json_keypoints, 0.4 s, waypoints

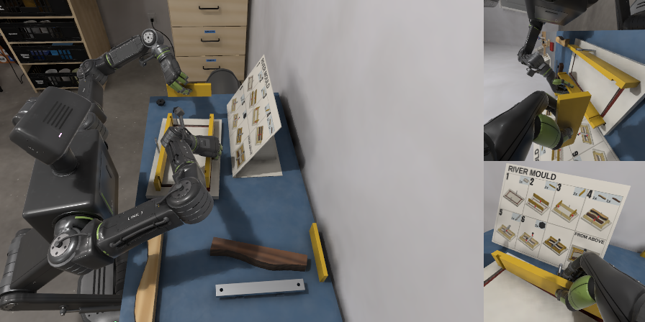R 438 166 75, 9 44 -89, 99 -13 3, 11, tips 15 32 124, 20 58 125, 4 58 124, -12 56 121, -27 56 109. L 395 390 187, 69 -16 -71, 22 98 0, 7, tips 15 -34 124, 23 -56 125, 7 -55 125, -10 -43 56, -22 -42 51. Base. Camera 338 -615 946, 18 61 -77, 97 -24 4
{"right": {"points": [427.3, 113.0, 181.8, 422.5, 168.3, 74.3, 453.1, 164.3, 75.3], "thumb": [15.1, 32.1, 124.3], "index": [19.6, 57.9, 125.3], "middle": [4.1, 57.9, 124.5], "ring": [-12.2, 56.2, 121.0], "little": [-26.7, 56.2, 108.7]}, "left": {"points": [312.3, 409.1, 272.4, 397.9, 403.4, 187.4, 391.9, 377.3, 187.4], "thumb": [14.9, -33.8, 123.9], "index": [22.9, -56.3, 125.4], "middle": [6.6, -55.1, 125.2], "ring": [-9.7, -42.8, 56.0], "little": [-22.0, -42.0, 50.7]}, "base": [0.0, 0.0, 0.000]}

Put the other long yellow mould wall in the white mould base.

{"right": {"points": [428.5, 111.1, 173.1, 429.2, 169.3, 67.6, 449.0, 166.6, 68.2], "thumb": [18.2, 53.7, 116.2], "index": [20.1, 43.3, 119.1], "middle": [4.2, 55.1, 123.3], "ring": [-12.5, 55.3, 120.7], "little": [-26.9, 56.2, 108.7]}, "left": {"points": [312.3, 409.5, 272.7, 397.0, 400.5, 187.7, 392.6, 381.0, 187.7], "thumb": [13.7, -50.7, 118.0], "index": [21.7, -49.4, 123.0], "middle": [5.7, -46.1, 121.2], "ring": [-9.9, -42.2, 55.9], "little": [-21.7, -42.0, 50.6]}, "base": [0.1, -0.1, 0.000]}
